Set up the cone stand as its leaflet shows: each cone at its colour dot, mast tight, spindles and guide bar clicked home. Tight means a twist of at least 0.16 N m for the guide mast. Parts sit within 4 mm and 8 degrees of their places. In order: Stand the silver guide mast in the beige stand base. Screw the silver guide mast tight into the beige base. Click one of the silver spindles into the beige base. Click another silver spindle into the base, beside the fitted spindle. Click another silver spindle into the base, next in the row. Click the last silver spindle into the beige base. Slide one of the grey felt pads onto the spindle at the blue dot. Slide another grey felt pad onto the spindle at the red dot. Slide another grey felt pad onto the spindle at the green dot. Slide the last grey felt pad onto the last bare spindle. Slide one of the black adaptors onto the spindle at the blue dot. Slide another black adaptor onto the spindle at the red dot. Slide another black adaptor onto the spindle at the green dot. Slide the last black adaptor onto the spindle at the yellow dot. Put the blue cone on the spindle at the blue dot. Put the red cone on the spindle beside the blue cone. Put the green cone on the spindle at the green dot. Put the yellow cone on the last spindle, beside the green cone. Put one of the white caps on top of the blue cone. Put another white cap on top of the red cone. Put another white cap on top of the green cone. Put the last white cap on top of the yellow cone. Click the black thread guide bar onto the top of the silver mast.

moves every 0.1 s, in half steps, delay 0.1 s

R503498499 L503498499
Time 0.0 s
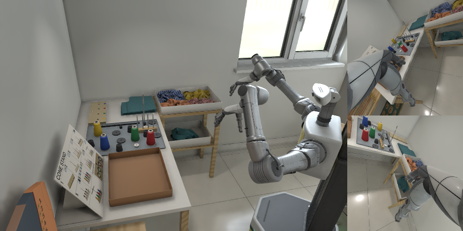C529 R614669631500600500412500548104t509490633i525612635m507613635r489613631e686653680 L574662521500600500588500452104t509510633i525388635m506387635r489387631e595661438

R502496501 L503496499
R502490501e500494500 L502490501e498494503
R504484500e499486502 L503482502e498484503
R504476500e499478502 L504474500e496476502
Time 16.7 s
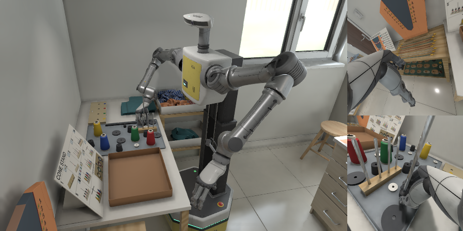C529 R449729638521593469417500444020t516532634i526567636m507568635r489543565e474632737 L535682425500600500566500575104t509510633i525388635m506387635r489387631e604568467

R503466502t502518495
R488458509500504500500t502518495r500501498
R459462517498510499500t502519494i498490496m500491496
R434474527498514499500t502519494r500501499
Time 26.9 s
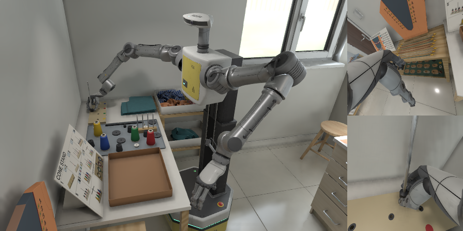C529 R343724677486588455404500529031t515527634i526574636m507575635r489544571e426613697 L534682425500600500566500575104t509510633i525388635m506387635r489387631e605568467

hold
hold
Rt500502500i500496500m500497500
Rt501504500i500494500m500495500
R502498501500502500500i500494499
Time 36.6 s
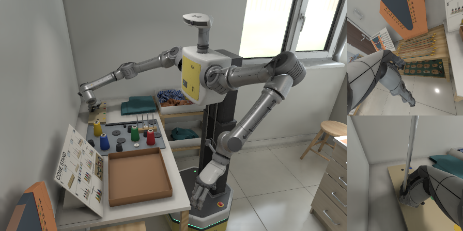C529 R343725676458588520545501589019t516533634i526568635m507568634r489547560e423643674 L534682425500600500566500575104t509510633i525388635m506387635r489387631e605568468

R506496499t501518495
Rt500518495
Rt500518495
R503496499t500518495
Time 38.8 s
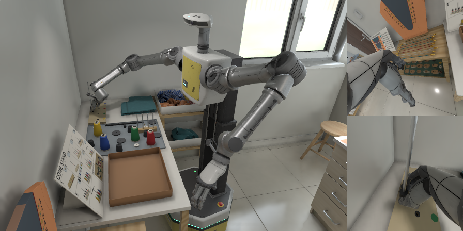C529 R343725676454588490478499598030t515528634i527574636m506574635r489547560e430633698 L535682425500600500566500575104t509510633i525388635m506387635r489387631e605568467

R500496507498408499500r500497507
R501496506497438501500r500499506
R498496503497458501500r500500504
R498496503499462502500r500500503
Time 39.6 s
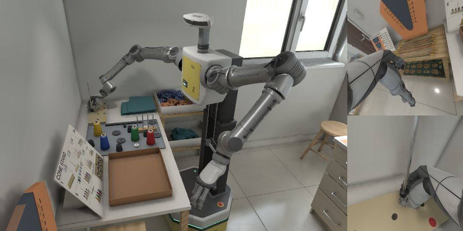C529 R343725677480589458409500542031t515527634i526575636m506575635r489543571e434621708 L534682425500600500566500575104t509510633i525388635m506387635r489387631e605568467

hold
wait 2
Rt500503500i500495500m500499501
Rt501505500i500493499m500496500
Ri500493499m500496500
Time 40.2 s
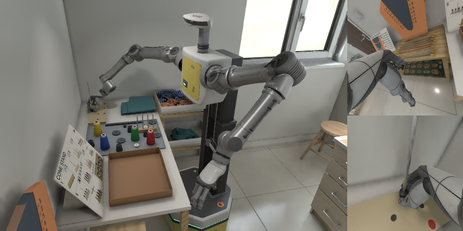C529 R343725677480588458409500542030t515528634i526574636m506574635r489543571e433620707 L535682425500600500566500575104t509510633i525388635m506387635r489387631e605568467

R503496499500502500500t501504500i500493500m500495500
Rt500499500i500499500m500496500
R504498500500502500500m500495500
R504500498500506500500t501507498i499495498m500498499
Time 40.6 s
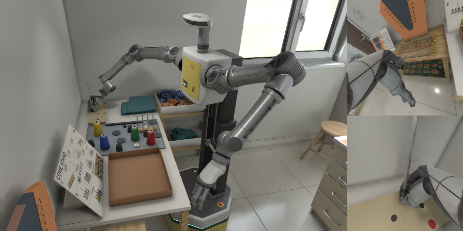C529 R343725677480588458410500543022t515531635i526569636m506570636r489543571e434620708 L534682425500600500566500575104t509510633i525388635m506387635r489387631e605568467

R506500499500516500500t501515496i498491497m500495497r500500497
R507500497498536499500t502520494i498488497m500492496
R506498499500556500500t501517495m500491496r500500497
R507496497502580501500t501516495r500500497
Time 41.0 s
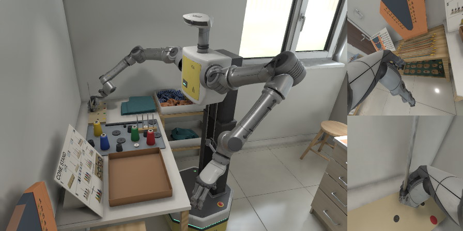C529 R343725677475588461417501555019t516534634i526569636m507569635r489543569e437625711 L535682425500600500566500575104t509510633i525388635m506387635r489387631e605568467

R506496494501598503500t501516495r500500497
R505496492501604503500t501517495r500500497
R503496492500606500500t501517494m500493497r500501497
R501496491500606500500t501518495r500501497
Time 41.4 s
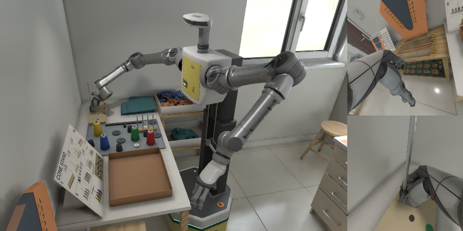C529 R343725676457588481460500592019t516533634i526568636m507568634r490543566e433635702 L535682425500600500566500575104t509510633i525388635m506387635r489387631e605568467

R501496491503602499500t501518494m500494498r500501497
R500496493503584499500t501519494
R501496494503562499500t501519494r500501498
R504496498500534500500t501518495
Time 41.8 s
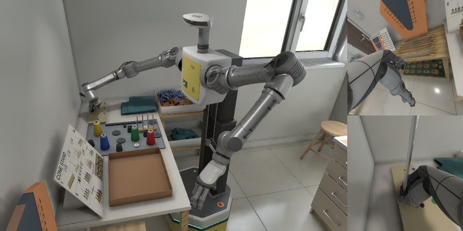C529 R343725676457588519541500591019t516532634i526567636m507568634r489545562e424643676 L534682425500600500566500575104t509510633i525388635m506387635r489387631e605568467

R504496500500512500500t501518495r499502499
Rt501518495i498489496
Rt501518495
Rt501518494
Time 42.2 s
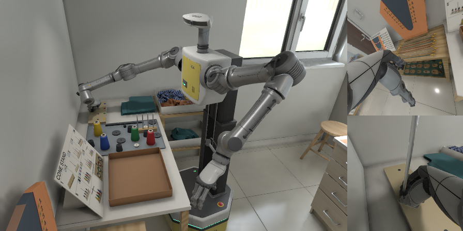C529 R343725676461589525555500584019t516533634i527568636m507568635r489546560e421643667 L534682425500600500566500575104t509510633i525388635m506387635r489387631e605568468

Rt501518494
Rt501518494
Rt501518495
Rt501515495i498491497m499495498
R504496500500498500500t500506498i499496499m500498499
R504496500500496500500t500499500i500501500m500501500
R504496500500490500500
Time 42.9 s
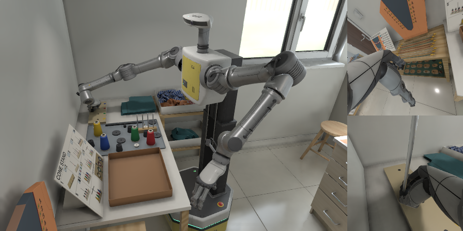C529 R343725676461588525554500584019t516533634i527568636m507568635r488547560e421643667 L534682425500600500566500575104t509510633i525388635m506387635r489387631e605568468

R503496502500482500500i500501500m500501500
R501494506501454503500t500499500m500501500e515480575
R503496511499420502500t500498500i500502500m500502500
R505500515498400499500t499496500i499505499m500505500r500499502
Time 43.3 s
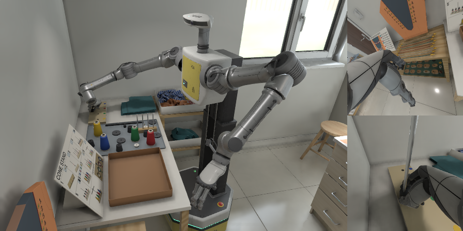C529 R343725676458588521544500590023t515531634i527570636m507570635r488547560e423642677 L535682425500600500566500575104t509510633i525388635m506387635r489387631e605568467

R505502515499392497500r500499505
R502500513498388499500m500503500r500499506
R499498509498386499500m500499500r500499506
R500496507498408499500m500499500r501499505
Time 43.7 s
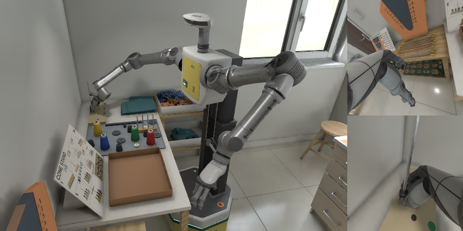C529 R343725677457589482460500592032t515527634i526575635m507576635r489546565e433631703 L535682425500600500566500575104t509510633i525388635m506387635r489387631e605568467

R500496507497442501500i500499500r501498504
R498496503497462501500r500499503
R499496502497468501500r500499502
R499498502499470502500
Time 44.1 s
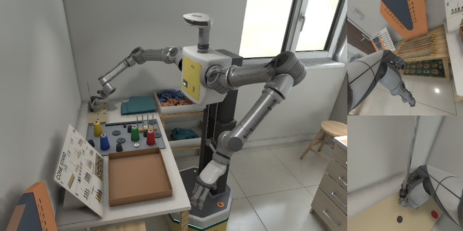C529 R343725677473589463420500560031t515527634i526574635m507574635r489544570e437626710 L535682425500600500566500575104t509510633i525388635m506387635r489387631e605568467

R502502501497470501500e475468475
R498496503497476501500
R494490506
hold
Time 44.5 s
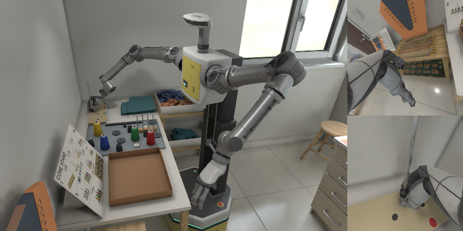C529 R343725677481588457409501542031t515527634i526574635m507574635r489543571e433620706 L535682425500600500566500575104t509510633i525388635m506387635r489387631e605568467

hold
hold
hold
R503498499502500501500
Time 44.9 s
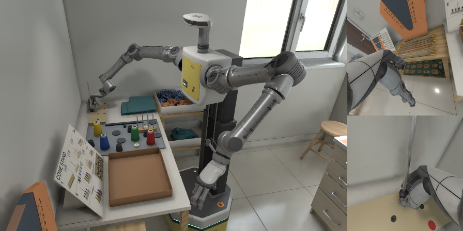C529 R343725677481588457409501542031t515527634i526574635m507574635r489543571e432618705 L535682425500600500566500575104t509510633i525388635m506387635r489387631e605568467

R504498500
hold
hold
hold
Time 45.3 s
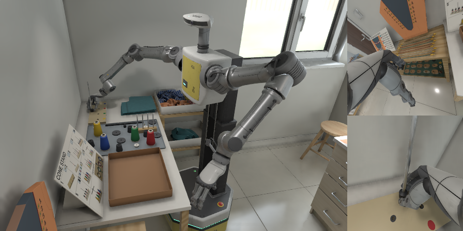C529 R343725677480588458409500542031t515527634i526574635m507574635r489543571e433619706 L535682425500600500566500575104t509510633i525388635m506387635r489387631e605568467

Rt500501500i499499500m500499500
R502498501t501505500i499495500m500495500
hold
R503498499500502500500t501504500i500496500m500495500
Rt500499500i500496500m500495500
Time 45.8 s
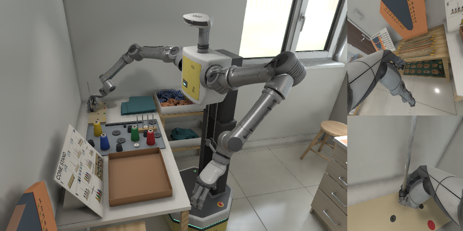C529 R343725677480588458409500542024t515530634i525570635m507570635r489543571e433619706 L535682425500600500566500575104t509510633i525388635m506387635r489387631e605568467

R503498499500502500500i500498500m500495500
R504500498498506499500i500500499m500498500e515522514
R507500497498516499500t501508499i500497499m500498499r500500499e525538525
R508500498500534500500t501515496i499493498m500495497r500500497e525538520
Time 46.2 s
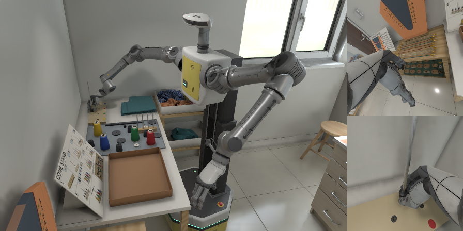C529 R343725677479588458411501546024t515529634i526570635m507568636r489543571e435621708 L534682425500600500566500575104t509510633i525388635m506387635r489387631e605568467

R507498497502556501500t502520495i499490498m500491496
R506498494501582503500t501516495i498490497m499490496r500500497e492536479
R507496493501598503500t501517495i498490497m499490496r500500497e467540447
R504496490502604501500t501517495r500500497e455546420
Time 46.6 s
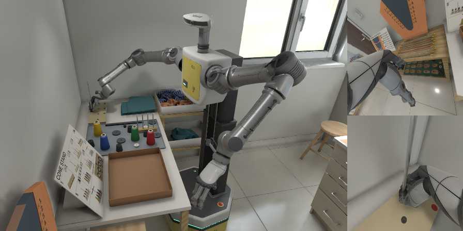C529 R344725677462588473443501582019t516533634i526569635m507568635r489543568e437629709 L535682425500600500566500575104t509510633i525388635m506387635r489387631e605568467

R501498491500606500500t501517495r500500497
R501498491500606500500t501518494m500492497r500501497
R499498490502602501500t501518494m500493497r500501497
R498498492502586501500t501519494r500501497
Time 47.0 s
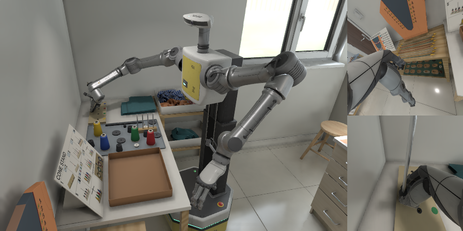C529 R344725676453588503509501600019t515532634i525568635m506566635r489544564e428639690 L535682425500600500566500575104t509510633i525388635m506387635r489387631e605568467

R499498494500562500500t501519494
R501498498501534498500t501518494r500501498
Rt501518494
R503498502502502501500t501518495r500502499
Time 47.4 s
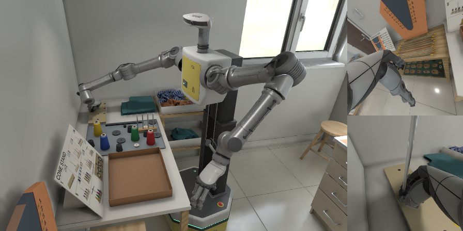C529 R343725676461589525554500584019t516532634i525568635m506567635r489545561e421643667 L534682425500600500566500575104t509510633i525388635m506387635r489387631e605568467

Rt501517495
Rt500513496i499493498m500494498
R502498501500498500500t500505499i500498499m500498499r500499500
R502498501500496500500t500499500i500501500m500501500
